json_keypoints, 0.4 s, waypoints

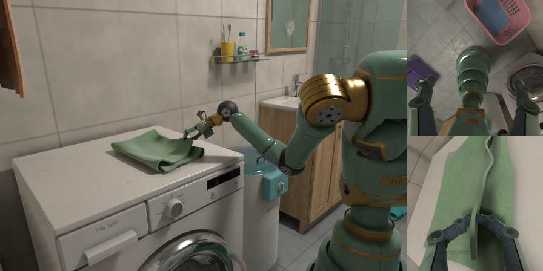R -182 -529 908, -10 -82 -57, -69 46 -55, 1, tips 0 -7 95, 0 5 95. L 358 -3 1022, 0 0 -100, 0 -100 0, 83, tips 0 50 96, 0 -49 97. Camera 711 -394 1204, -95 -8 -30, -7 100 -3
{"right": {"points": [-171.0, -430.8, 975.7, -175.4, -533.9, 913.6, -189.6, -524.3, 902.2], "thumb": [0.0, -6.9, 95.1], "index": [0.0, 4.6, 94.7]}, "left": {"points": [357.8, -3.5, 1141.7, 357.5, -54.9, 1021.6, 357.5, 48.3, 1021.8], "thumb": [0.0, 49.7, 96.4], "index": [0.0, -49.3, 96.7]}}

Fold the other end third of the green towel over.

{"right": {"points": [-156.9, -421.3, 979.3, -163.4, -525.2, 918.8, -176.5, -515.7, 907.1], "thumb": [0.0, 17.0, 77.2], "index": [0.0, -26.3, 65.8]}, "left": {"points": [357.6, -3.3, 1141.7, 357.5, -54.7, 1021.6, 357.5, 48.5, 1021.7]}}
